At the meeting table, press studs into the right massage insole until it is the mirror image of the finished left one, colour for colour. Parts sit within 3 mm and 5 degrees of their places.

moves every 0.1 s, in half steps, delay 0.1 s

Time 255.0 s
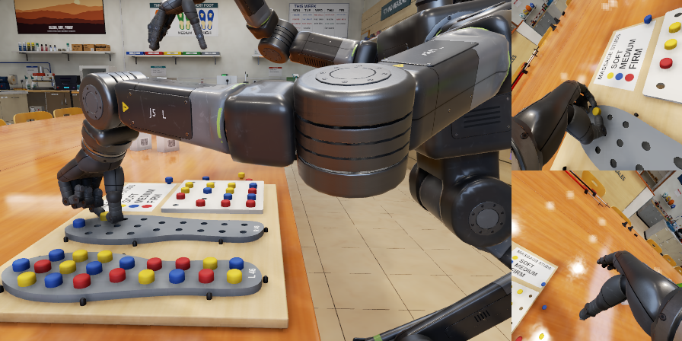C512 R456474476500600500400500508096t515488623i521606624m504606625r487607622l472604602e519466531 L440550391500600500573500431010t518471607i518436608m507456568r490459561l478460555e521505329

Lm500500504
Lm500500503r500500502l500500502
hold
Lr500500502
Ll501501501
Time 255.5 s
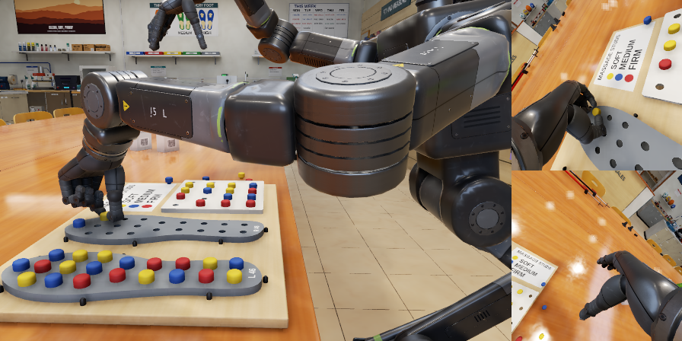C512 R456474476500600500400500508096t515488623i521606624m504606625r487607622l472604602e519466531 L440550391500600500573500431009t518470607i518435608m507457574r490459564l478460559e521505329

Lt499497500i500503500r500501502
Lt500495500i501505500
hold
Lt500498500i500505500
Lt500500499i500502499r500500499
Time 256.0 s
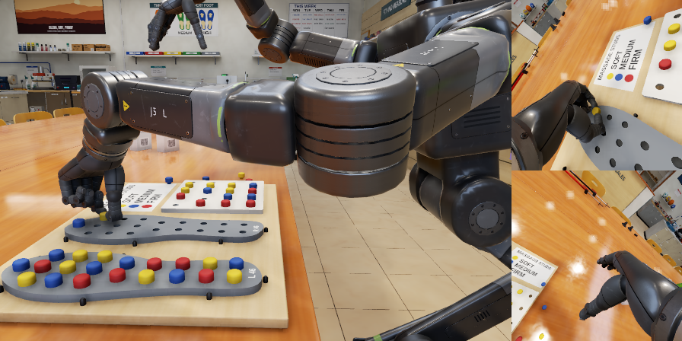C512 R456474476500600500400500508096t515488623i521606624m504606625r487607622l472604602e519466531 L440550391500600500573500431004t517467607i518439608m507457574r490460566l479461559e521505329

Lt501497497i501504497m500500497r500500497l500500498
Lt501493496i501506496
Lm500500497r500500497l501500497
Lt500492497i501508497m500500497r500500497
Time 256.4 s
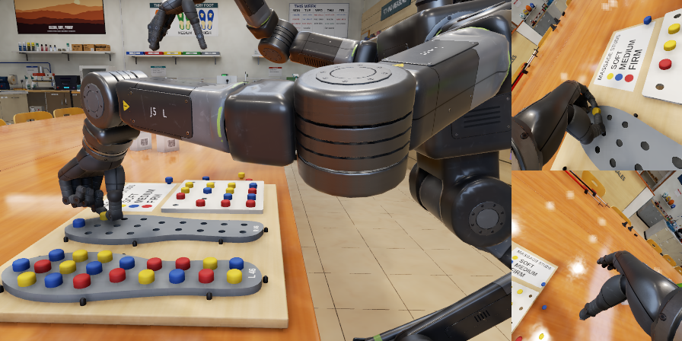C512 R456474476500600500400500508096t515488623i521606624m504606625r487607622l472604602e519466531 L440550391500600500573500431004t518467606i518440607m507457571r490460564l479461558e521505329

Lm500500497l501499498
Lm500500497r500500497l500500498
Lm500500497l500500498
Lm500500497r499500497l500500498
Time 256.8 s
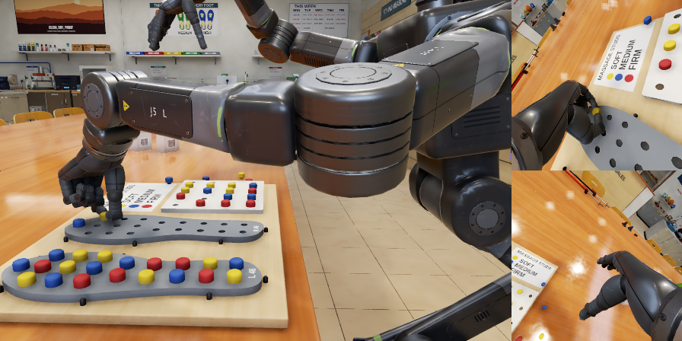C512 R456474476500600500400500508096t515488623i521606624m504606625r487607622l472604602e519466531 L440550391500600500573500431004t518467606i518440608m507456568r491460561l479460555e521505329

hold
Lm500499497r500499498l500499498
hold
hold
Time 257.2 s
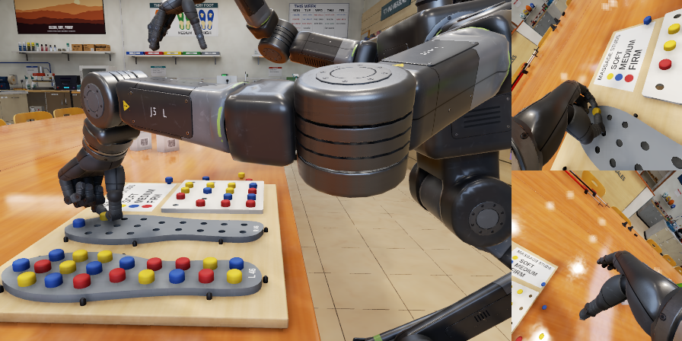C512 R456474476500600500400500508096t515488623i521606624m504606625r487607622l472604602e519466531 L440550391500600500573500431004t518467606i518440608m507456565r490460558l479460553e521505329

L502500500m500499499r499499499l500499499
L502502500
L502504498
L502506498r500498499
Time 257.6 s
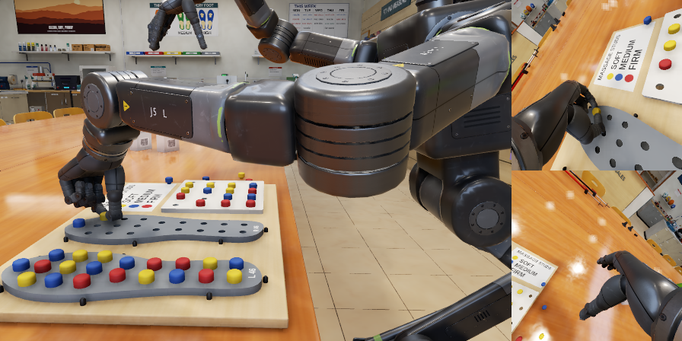C512 R456474476500600500400500508096t515488623i521606624m504606625r487607622l472604602e519466531 L440550391500600500573500431005t518467606i518440608m507455563r490459557l478459551e521505329

L502508500
L500508500
hold
hold
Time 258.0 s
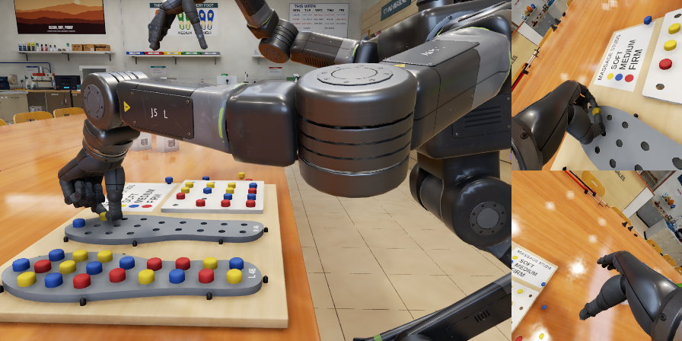C512 R456474476500600500400500508096t515488623i521606624m504606625r487607622l472604602e519466531 L440550391500600500573500431005t518467606i518440608m507455562r490457556l478459551e521506329

hold
hold
L502508498
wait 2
L502506498t500494498i501506497
L502504498t500495498i501505497
L502500498t500496499i501504498
L502496498t500497499m500500501
L502494500m500501502r500500501l500500501
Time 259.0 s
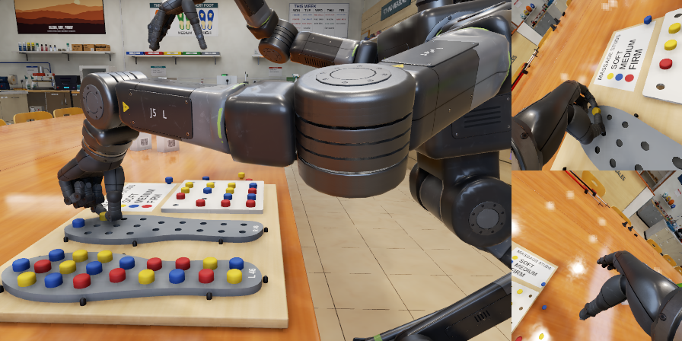C512 R456474476500600500400500508096t515488623i521606624m504606625r487607622l472604602e519466531 L440550391500600500573500431005t518467606i518440607m507455562r490457556l478459551e521506329

L502492500t500498499i500503499r500501502
L502490500m500501502l501501502
L502490500m500500502r500501502
L502492502
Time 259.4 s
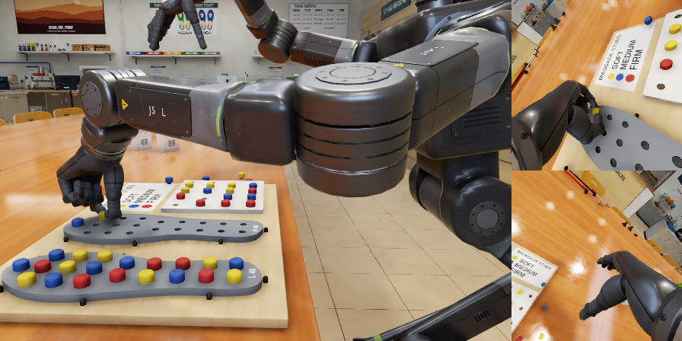C512 R456474476500600500400500508096t515488623i521606624m504606625r487607622l472604602e519466531 L440549391500600500573500431005t518467606i518440608m507456565r490458558l478459553e521505329

Lm500500502l500500501
Lr500500501
Ll500500501
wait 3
L502500502
L502502502
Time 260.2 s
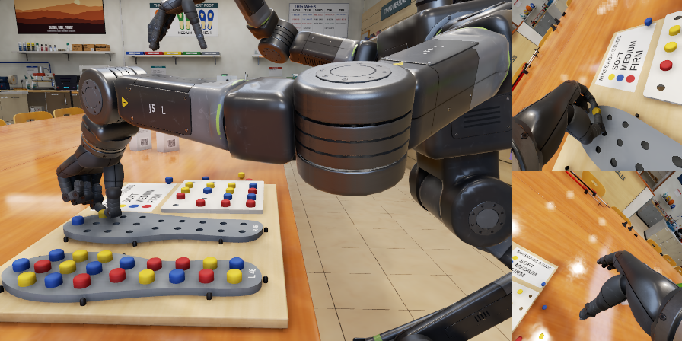C512 R456474476500600500400500508096t515488623i521606624m504606625r487607622l472604602e519466531 L440549391500600500573500431005t518467606i518440608m507456567r490458560l478460554e520505329

L502504502
L502504502
hold
L502500502
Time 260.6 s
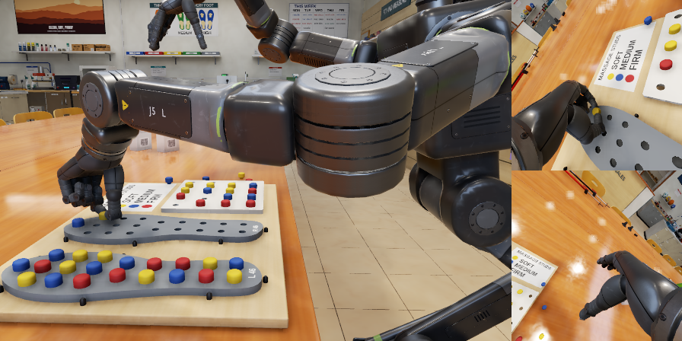C512 R456474476500600500400500508096t515488623i521606624m504606625r487607622l472604602e519466531 L440550391500600500573500431005t518467606i518440608m507456567r490458560l478460554e520505329

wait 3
Lt500499500i501502499m500500501
Li500501500m500500501
Lt500501500i500499500m500500499
Lt500501500m500500499
Lt500502500i500498500
L502498500t500503500i500497500
Lt500504500i499497500
Lt500502500i499497500m500500501r500500501l500500501
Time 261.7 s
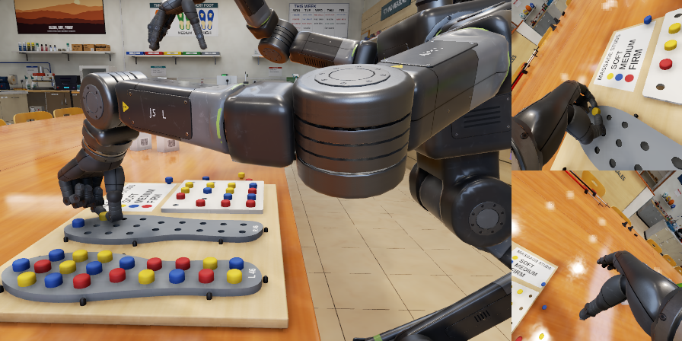C512 R456474476500600500400500508096t515488623i521606624m504606625r487607622l472604602e519466531 L440550391500600500573500431008t518470606i518437608m507456567r490458560l478460554e520506330

Lm500500503r500500502l500500502
Li500499500m500501505l501501503
Lm500501505r500500502
L502496500r500500502l500501503
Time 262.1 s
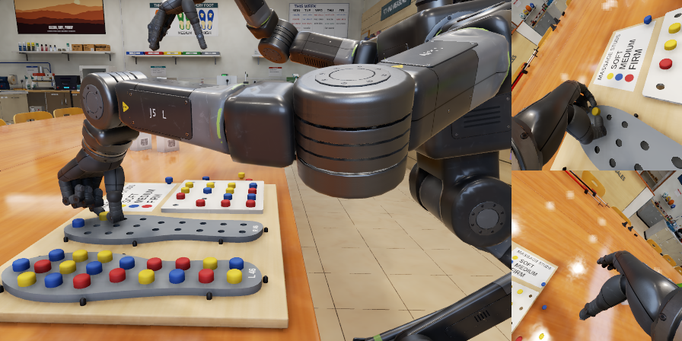C512 R456474476500600500400500508096t515488623i521606624m504606625r487607622l472604602e519466531 L440550391500600500573500431011t518472606i517435608m507456570r490458561l478460556e521506329

L502492500m499500502r500500502
L502488500r500500502l500500502
L502484500
L502480500r500501501
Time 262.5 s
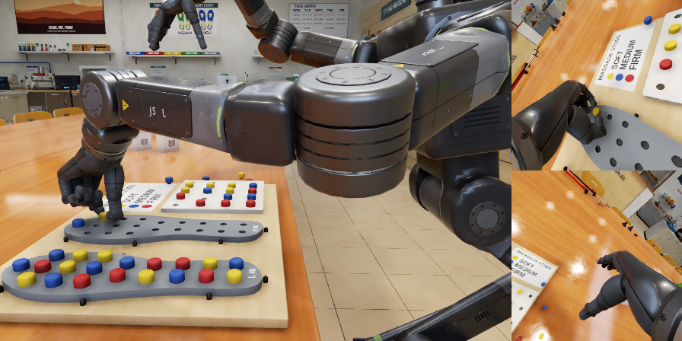C512 R456474476500600500400500508096t515488623i521606624m504606625r487607622l472604602e519466531 L440549391500600500573500431011t518472606i518434608m506457573r490458564l478461559e521505329

L504476502r500501501
L508472508m500500501
L516470518r500501501
L530472536
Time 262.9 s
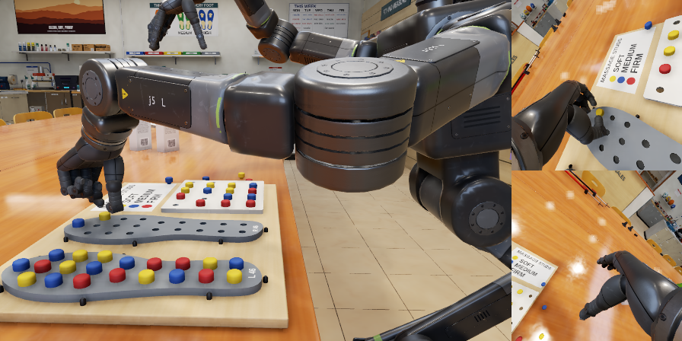C512 R456474476500600500400500508096t515488623i521606624m504606625r487607622l472604602e519466531 L441546391500600500573500431011t518472606i518434608m506457574r490459565l479461560e520504329

L546480552
L561488569e498496500
L571492577
L569496579
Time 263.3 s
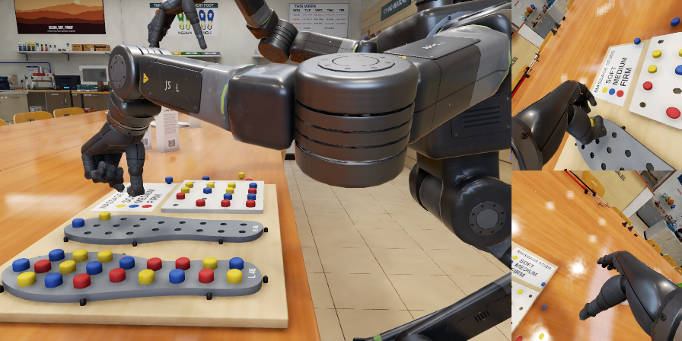C512 R456474476500600500400500508096t515488623i521606624m504606625r487607622l472604602e519466531 L448542400500600500573500431011t518472606i518434608m506457574r490460566l479461560e520503329

L561498573
L551502560
L542502548
L532508536
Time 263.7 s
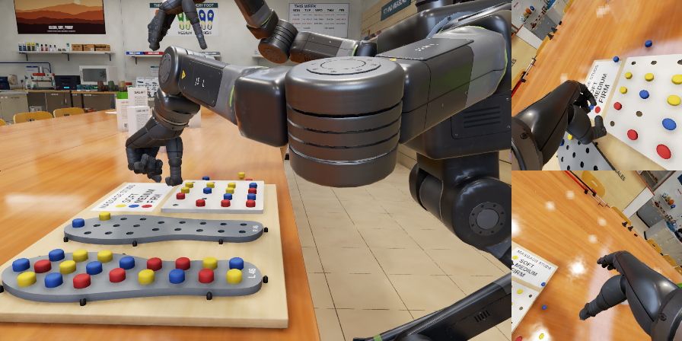C512 R456474476500600500400500508096t515488623i521606624m504606625r487607622l472604602e519466531 L460542414500600499573500431011t518472606i518434608m506457574r490460566l479461560e519504331

L524512526
L514516512
L506516504
L500514500
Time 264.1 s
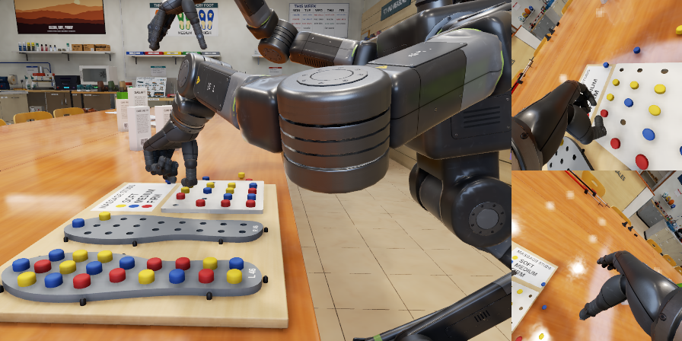C512 R456474476500600500400500508096t515488623i521606624m504606625r487607622l472604602e519466531 L464544419500600500573500431011t518472606i518434608m506457574r490460566l479461560e518506333

L500510500
hold
L502502500
hold
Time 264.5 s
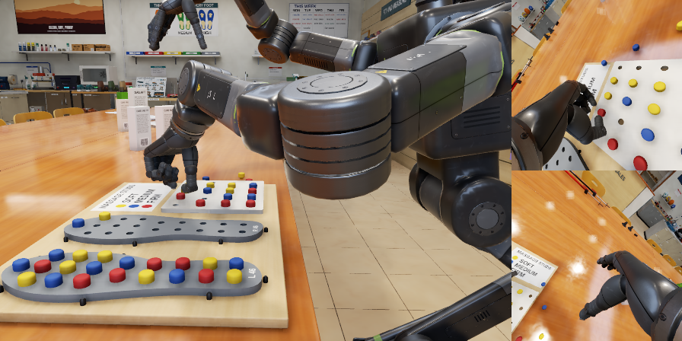C512 R456474476500600500400500508096t515488623i521606624m504606625r487607622l472604602e519466531 L464547419500600500573500431011t518472606i518434608m506457574r490460566l479461560e518507333

L502500500
hold
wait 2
L502500502
L502504504
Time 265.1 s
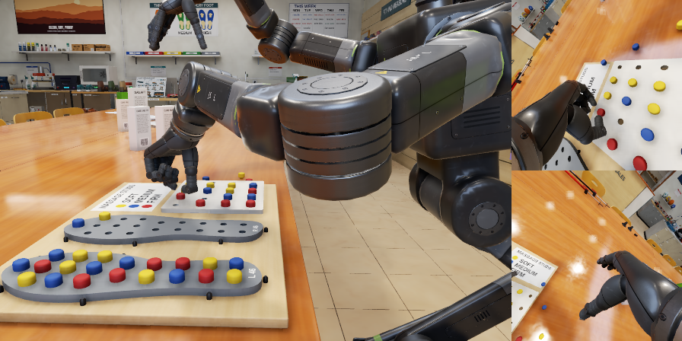C512 R456474476500600500400500508096t515488623i521606624m504606625r487607622l472604602e519466531 L464547419500600500573500431011t518472606i518434608m506457574r490460566l479461560e518507333

L504510504
L504510502
L504510500
L502506500
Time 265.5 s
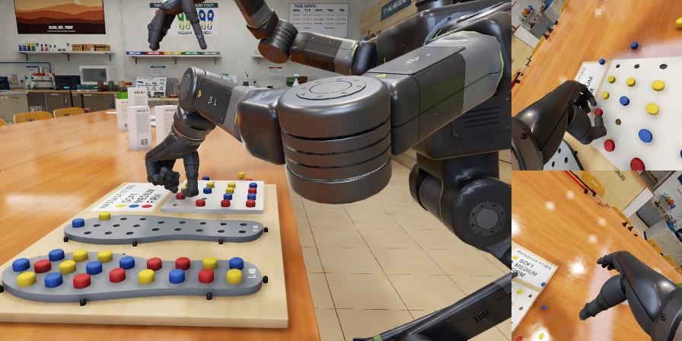C512 R456474476500600500400500508096t515488623i521606624m504606625r487607622l472604602e519466531 L465549420500600500573500431011t518472606i518434608m506457574r490460566l479461560e518508333

L504504500
L502502500
hold
hold
